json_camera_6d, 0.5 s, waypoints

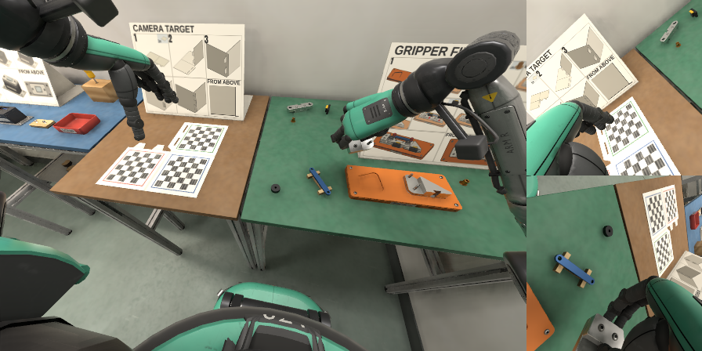R 218 -86 423, 25 9 96, -95 21 23, 22, tips 16 27 124, 24 64 126, 6 65 125, -10 43 56, -22 42 51. L -203 -118 335, 2 60 80, -17 79 -59, 96, tips 15 12 123, 21 -106 124, 4 -106 125, -13 -107 122, -28 -104 102. Base. Camera 423, -2 -60 -80
{"right": {"position": [0.218, -0.086, 0.423], "rotation": [0.182, 0.974, -0.137, -0.951, 0.210, 0.229], "gripper": 0.022, "thumb": [0.016, 0.027, 0.124], "index": [0.024, 0.064, 0.126], "middle": [0.006, 0.065, 0.125], "ring": [-0.010, 0.043, 0.056], "little": [-0.022, 0.042, 0.051]}, "left": {"position": [-0.203, -0.118, 0.335], "rotation": [0.985, 0.122, -0.122, -0.171, 0.788, -0.591], "gripper": 0.096, "thumb": [0.015, 0.012, 0.123], "index": [0.021, -0.106, 0.124], "middle": [0.004, -0.106, 0.125], "ring": [-0.013, -0.107, 0.122], "little": [-0.028, -0.104, 0.102]}, "base": [0.000, 0.000, 0.000]}

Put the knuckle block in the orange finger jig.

{"right": {"position": [0.272, -0.041, 0.419], "rotation": [-0.132, 0.808, -0.575, -0.989, -0.070, 0.129], "gripper": 0.007, "thumb": [0.018, 0.051, 0.116], "index": [0.022, 0.051, 0.122], "middle": [0.006, 0.055, 0.121], "ring": [-0.010, 0.043, 0.056], "little": [-0.021, 0.041, 0.051]}, "left": {"position": [-0.203, -0.118, 0.335], "rotation": [0.985, 0.122, -0.122, -0.171, 0.788, -0.591], "gripper": 0.096, "thumb": [0.015, 0.012, 0.123], "index": [0.021, -0.106, 0.124], "middle": [0.004, -0.106, 0.125], "ring": [-0.013, -0.107, 0.122], "little": [-0.028, -0.104, 0.102]}, "base": [0.000, 0.000, 0.000]}
